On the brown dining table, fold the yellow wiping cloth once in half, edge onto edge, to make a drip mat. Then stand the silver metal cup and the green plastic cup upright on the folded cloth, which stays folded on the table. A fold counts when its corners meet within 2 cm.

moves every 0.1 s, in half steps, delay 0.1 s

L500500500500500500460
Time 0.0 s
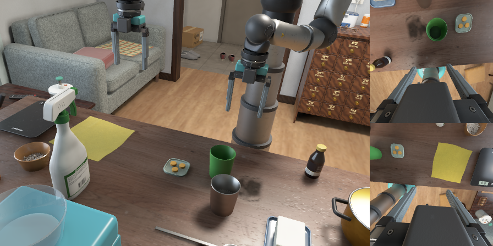C532 R465582458500600499405501531080e465499522 L548603433500600501405499532080e605552470

R496496497500510500500 L495492504498506501460
R494490492500524500500 L487482511497516504460
R490486489500534500500 L482472518496526506460
R489484487500538500500 L477464520495530507465
R490484489500538500500 L473460522495532507500
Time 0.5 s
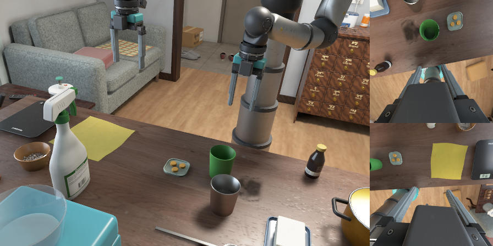C532 R463580456500600499413501549080e465500521 L545599436496600498411497545047e605552470

R490484489500538500500 L470460521495534507500
R489486487500536500500 L470460521495534507500
R489486487500536500500 L473460522495534507500
R488484490500538500500 L471460523495534507500
R490484489500538500500 L470462521495534507500e495496480
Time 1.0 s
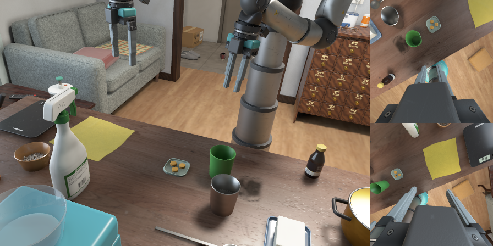C532 R461575453500600499435501576080e465502520 L537588442488599495430495571025e604551468

R489486487501536502500 L468462522494534510500e497494466
R489486487501536502500 L471462523495534507500e495494467
R490484489500536500500 L471462523495534507500e489492468
R488484490500536500500 L469460524495534509500e487488464
R490486489500536500500 L471462523495534507500e486486467
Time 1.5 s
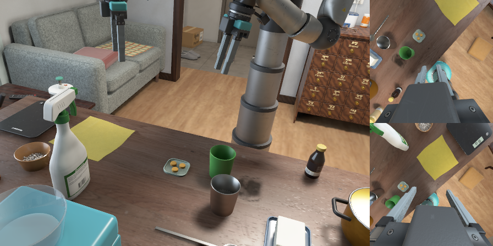C532 R458571450500600500466500594080e466504517 L529577448479598495457496590025e602550460

R489486487500538500500 L470462521495534507500e480486477
R490486489500538500500 L469462524495534507500e476488483
R490486489500536500500 L469462524495534507500e476486478
R488484490501536502500 L468462522495532509500e477480467
R489484487501536502500 L468462522495532509500e477474458
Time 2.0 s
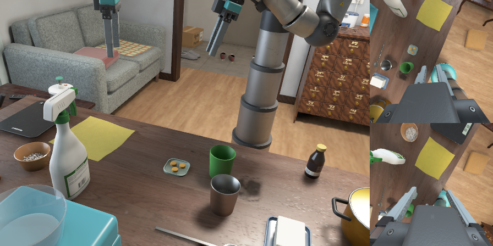C532 R455567447500600500500500600080e466506514 L521566455470595497488499599025e596546453

R489486487500536500500 L469462524495534507500e474470457
R488486488500538500500 L468462527495534507500e473468458
R490484489500538500500 L471466523495530507500e476468460
R490484489500536500500 L477472518496526506500e481468465
R492488493500526500500 L485482510497516504500e488478475
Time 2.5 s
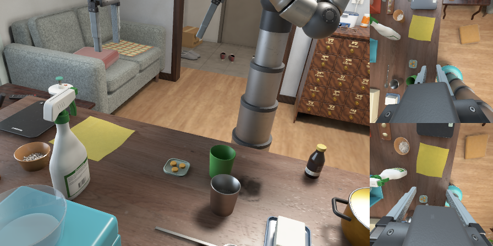C532 R452563444500600500535499594080e466508510 L513556461464593502517505598025e589538442

L493492504501506502500e495490489
hold
L502500499500500500500
hold
R500504500 L500504500
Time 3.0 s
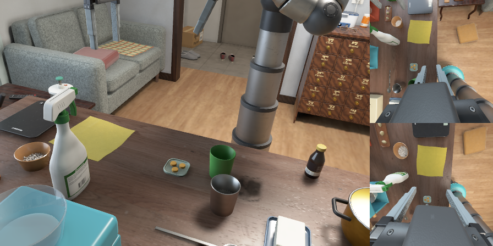C532 R451562443501600500543499590080e466509508 L512554462463593504523505597025e588535439

R500510500e500508500 L500510500e500510500
R502518499e500518500 L500518500e500520500
R500526500e500528500 L500526500e500528500
R500532500e500534500 L500532500e500534500
R500542500e501540502 L501542502e502540499
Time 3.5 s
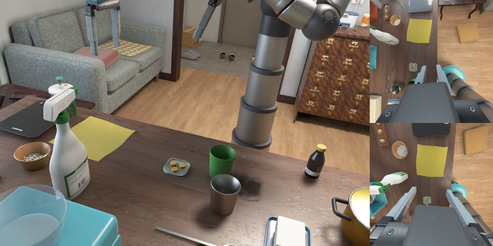C532 R451567443501600500542499591080e466512508 L511559462463593503522505597025e588538439

R500548500e501544502 L500548500e504544500
R500550500e501544502 L500550500e504544500
R499546498e501544502 L500548500e503544501
R499542498e500542500 L500542500e500542500
R500540500e500542500 L500540500e500542500
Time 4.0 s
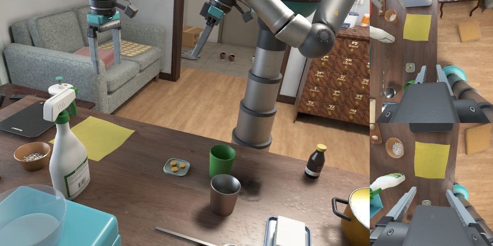C532 R451580443501600500542499591080e467524508 L512572462463593503522505597025e588550439

R500540500e501542502 L500540500e500542500
R500542500e501542502 L500540500e500542500
R500540500e500540500 L500540500e500540500
R500538500e499538503 L500538500e500538500
R500536500e498538501 L500536500e500538500
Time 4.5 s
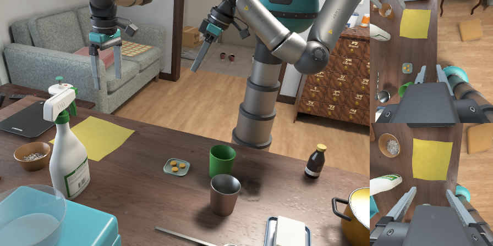C532 R452591443501600500542499591080e467536508 L512584462463593503522505597025e588562439

R500540500e500540500 L500540500e500540500
R500540500e500540500 L500540500e500540500
R500538500e500540500 L500538500e500540500
R500540500e501540502 L500540500e502540499
R500540500e501540502 L500540500e502540499
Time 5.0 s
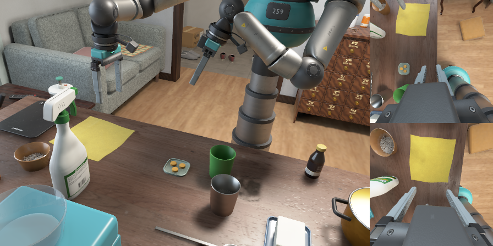C532 R451601443501600500542499591080e467546508 L512594462463593503522505597025e588572439

R500538500e500538500 L500538500e500540500
R500538500e500538500 L500538500e500540500
R500540500e500540500 L500540500e502540499
R500542500e501540502 L500542500e502540499
R500540500e500540500 L500540500e500540500
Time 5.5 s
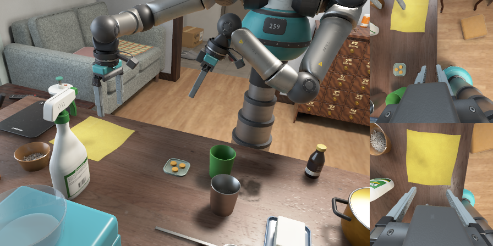C532 R452613443501600500542499591080e467557508 L512605462463593503522505597025e588583439

R498540501e500540500 L500540500e500540500
R500538500e500540500 L500538500e500540500
R500536500e498538501 L500536500e499538498
R500538500e498538501 L500538500e499540498
R500538500e500540500 L500538500e498540501
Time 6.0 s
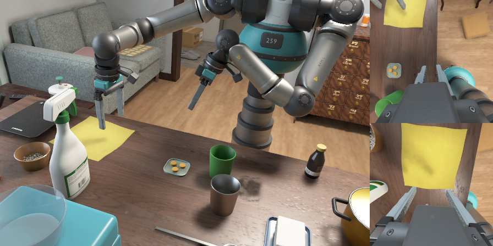C532 R451623443500600500542499591080e467568508 L512616462463593503522505597025e588594439

R500534500e500538500 L500534500e498538501
R500526500e498534501 L500526500e495534498
R500518500e498522501 L500518500e496524497
Re500510500
hold
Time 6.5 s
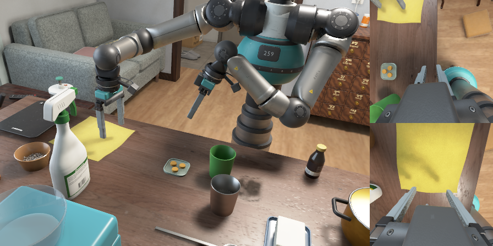C532 R451630443501600500543499591080e466577508 L512623462463593503522505597025e588603439

hold
hold
hold
L500502500 E500443
hold
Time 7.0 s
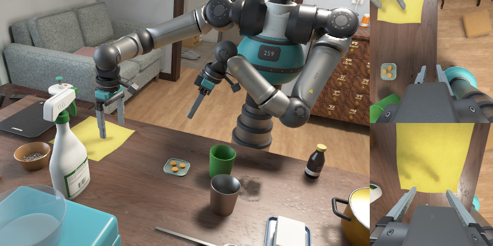C532 R451630443500600500542499591080e466577508 L512623462463593503522505597025e587603439

hold
hold
hold
hold
R500522496
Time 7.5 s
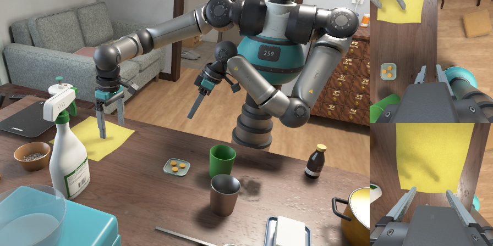C532 R451630443501600500542499591080e466577508 L512623462463593503522505597025e588603439

R501544493
R502548495
R503540496
R499534498
R500528500
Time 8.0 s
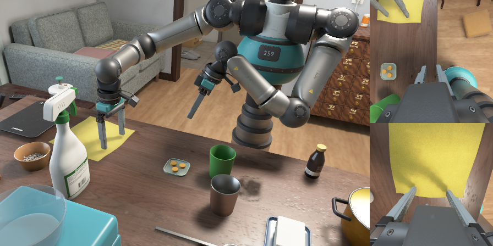C532 R452640442501600501543499591080e468581507 L512623462463593503522505597025e588603439

R500516500
hold
hold
R515508499503498501500
R530506498503494501500
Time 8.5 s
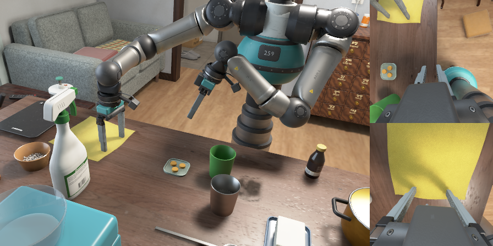C532 R452642441500600500542500591080e469582507 L512623462463593503522506597025e588603439

R547504497502492499500
R558504496501490497500
R564506493501488497500
R566506494502488499500
R566504494502488499500
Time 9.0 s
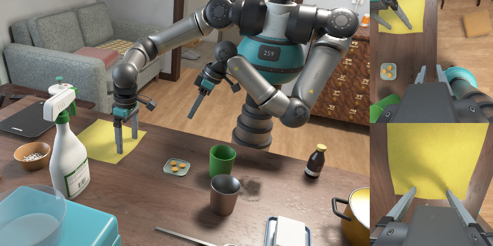C532 R465642440500600500534500594080e470584508 L512623462463593503522505597025e588603439

R566506494501488497500
R564506495501490497500
R563506496502490499500
R553506494502490499500
R540506496502492499500
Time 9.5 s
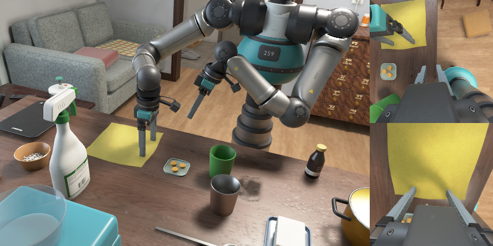C532 R481642438499600500525500597080e472589505 L512623462463593503522505597025e588603439

R522506500
hold
hold
R499484503504500498490 L496502500
R492464506507500496490e483474488 L490504498501500502500e499492489
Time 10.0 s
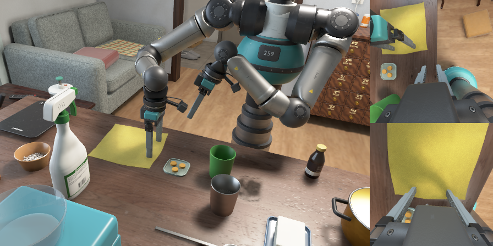C532 R485641438500600500523500597079e473590504 L511623462463593503522505597025e588603439

R473450509518500496460e473454473 L484504499e497488486
R458446514530500492460e475448459 L481506498499500503500e497488488
R450444516533500490460e480450454 L478508500502500504500e496494495
R450446520534500492467e484452454 L475508499502500504500
R452454526534500492500e483442461 L470510497500500504500
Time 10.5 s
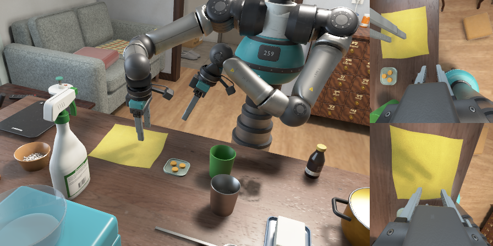C532 R476628441505597522522477595045e468579496 L507625462460592504522505597025e586601437

R452464530530500492500e480428477 L465510497501502506500
R449482541506500499500e475430530 L465512497
R449502550480500505500e475444586 L465512497503500505500
R452518561468500507500 L467510501501500506500
R456528564466500508500 L472508498500500504500e490490498
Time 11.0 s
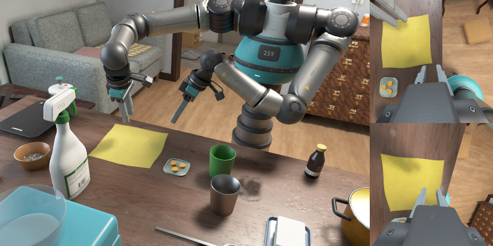C532 R462623452507596527522472593026e462563499 L497628461456590506523505597025e583600438

R456530564464500509500 L475506499500500504500e490484489
R456528564467500510500 L479506499e493486490
R462522554472500507500 L484506499501500502500e494490492
R472514538479500503500 L488504499501500502500e496490491
R484508521488500503500 L490504498e497490490
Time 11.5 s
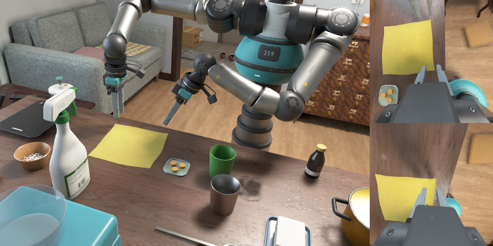C532 R451630468500600499523501597026e464545528 L491630461454589506523505597025e581597437

R493504508495500503500 Le497490490
L497500499
hold
hold
hold
R499520498500498500500 L496522502
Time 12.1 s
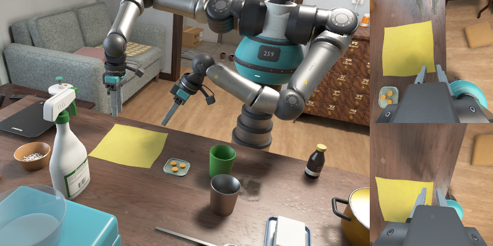C532 R450631470499600495523505597026e466542532 L490630461454588506522505597025e580595435

R500540496 L495544503501498502500
R500544496500498500500 L494548501
R498536496 L496538500500498500500
R499532498 L498532501
R500526500 L500526500
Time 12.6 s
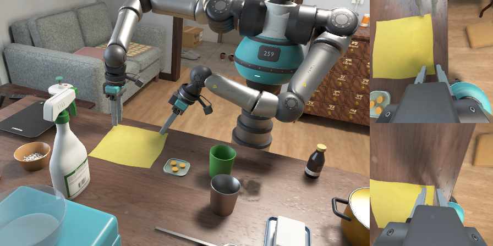C532 R449640469499600495521505598026e465546529 L489640461453588505521505598025e581598437

R501514502 L502516499
hold
R500508500
hold
R500508500500500500492 L502512499499500498493
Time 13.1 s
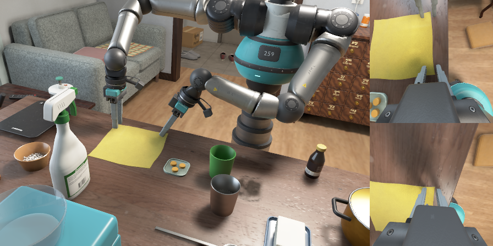C532 R450642469499600495521505598026e464547528 L489641461452588506521505598025e582599438

R499506498 L501508497
R496504493497500499487 L500506491499500498488
R496504493 L497504486
R498504496500500500495 L499504489499500498495
R497504495 L498504492
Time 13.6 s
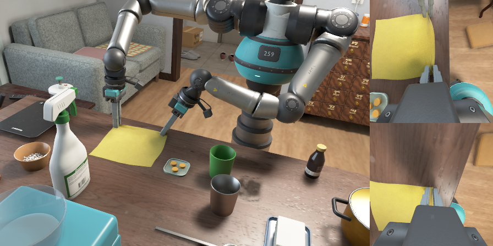C532 R449642468499600494521506598005e464547528 L489641460453588506521505598005e582599438

R498504492 L498504492
R498504492 L500504491
R498500492 L500500491
R499480489 L499480489
R497456484 L497454484
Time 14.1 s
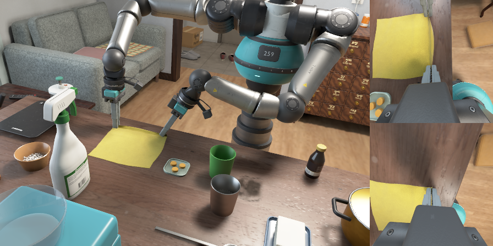C532 R449642466499600495521505598003e464548527 L489641458453588506521505598002e582599437

R492438470 L495436471
R491436453 L491434455
R488448439 L489448436
R485464434 L490464429
R488480444 L493480441
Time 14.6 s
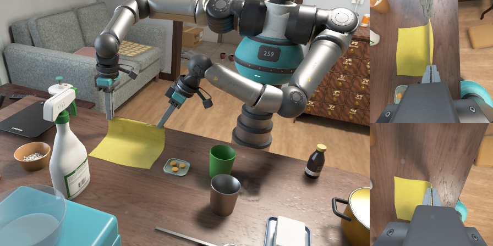C532 R447627455499600495521506598003e463550523 L487626446453588506522505598002e579591431

R492490461 L496490460
R496496482 L499496480
hold
L502500499
hold
hold
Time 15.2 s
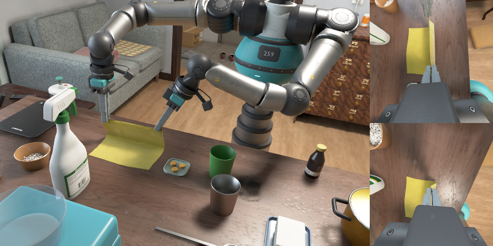C532 R445625448499600495521505598003e462555516 L486624439453588506521505598002e579588429

R494512483 L495510480
R489522463 L487520460
R485532447 L484530443
R486538444 L481536438
R487540451 L484538443
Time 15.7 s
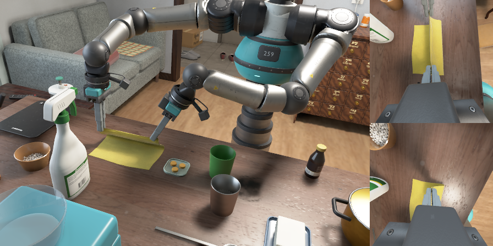C532 R443630439499600495521505598003e462560509 L483629430453588506522505598002e578587428

R490538461 L487536455
R492534470 L490534467
R495532476501500502523 L493532472498498501524
R495520480 L495520480
R497508486 L496508487500500500500
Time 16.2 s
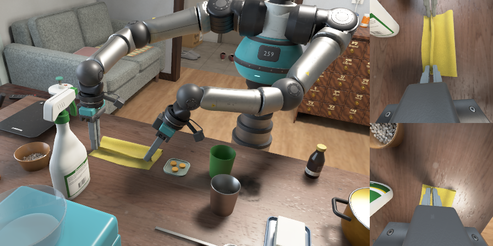C532 R441639430499600495521505598010e464568496 L480639420453588505521505598012e575585430

R496502487 L495502485
R497502484 L494500483
R496502478 L495502480
R494502478 L494502478
R496506482 L495504480
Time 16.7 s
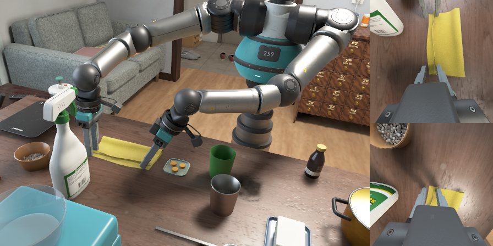C532 R440640425499600495521505598026e465570491 L479639415453588505521505598026e572583431

R497508488 L496506487
R498510492 L498510492
R498512496 L498512496
hold
L499504498
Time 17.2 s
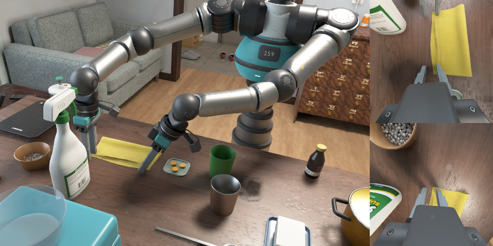C532 R439641423499600495521505598026e466571487 L478641413453588505521505598026e569580433

hold
hold
R502488499500494500540 L500486500501502502500
R509466500500488500540 L502466499502504504540
R530444498500482500540 L513450494503506505540
R557438499500476500540 L525444488503508505540
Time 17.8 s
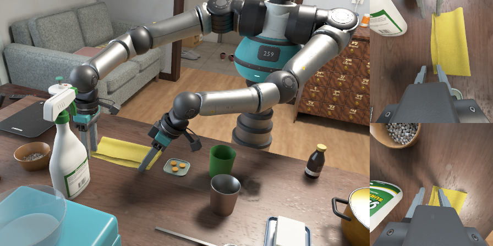C532 R440638422499600496517504598040e466570487 L478638412452588507523505597029e571581431

R581454496502474499500e491480522 L542452477505510506540e550500458
R597474497502474499500e495488512 L556466468505512506533
R606482493502474499500e499498503 L567476463505512506500
R607484490502474499500e504506489 L568476462505512506500
R607484486502474499500e506506477 L569476459506512508500
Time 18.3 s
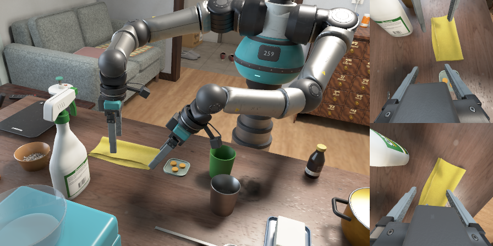C532 R462627422499600496493503600080e464566492 L490627405448584514531503595074e585582421

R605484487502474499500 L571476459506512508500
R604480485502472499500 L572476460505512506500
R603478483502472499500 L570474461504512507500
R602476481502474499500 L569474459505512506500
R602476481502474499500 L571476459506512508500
